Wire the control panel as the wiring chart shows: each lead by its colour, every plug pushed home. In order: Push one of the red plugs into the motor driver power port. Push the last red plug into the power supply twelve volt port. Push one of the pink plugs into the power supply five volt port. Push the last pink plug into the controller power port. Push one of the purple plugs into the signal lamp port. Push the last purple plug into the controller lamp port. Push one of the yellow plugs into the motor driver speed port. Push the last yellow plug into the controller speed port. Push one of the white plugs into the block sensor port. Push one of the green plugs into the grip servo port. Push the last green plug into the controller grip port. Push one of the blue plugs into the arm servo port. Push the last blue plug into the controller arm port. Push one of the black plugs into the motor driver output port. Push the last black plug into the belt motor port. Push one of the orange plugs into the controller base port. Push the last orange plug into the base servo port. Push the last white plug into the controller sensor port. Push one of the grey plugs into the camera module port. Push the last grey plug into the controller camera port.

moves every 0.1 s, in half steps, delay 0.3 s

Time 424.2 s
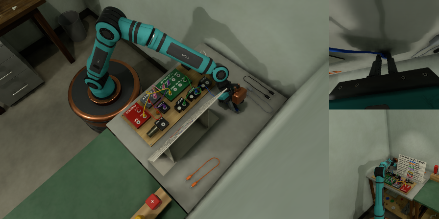C564 R578755372547570446575500566017

R499496502495500496500
hold
hold
hold
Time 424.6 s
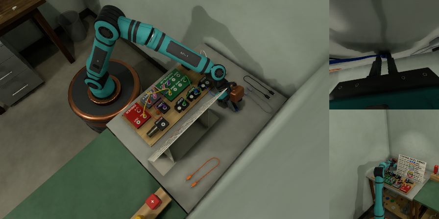C564 R578755373551564442575500566017

hold
R497496500503496497500
R497496500505492494500
R498494499508490491500
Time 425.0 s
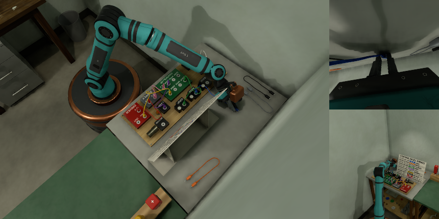C564 R578755372551563441575500566017

R499494499508490491500
R499496499508490491500
R499496499508490491500
R500496500508492492500
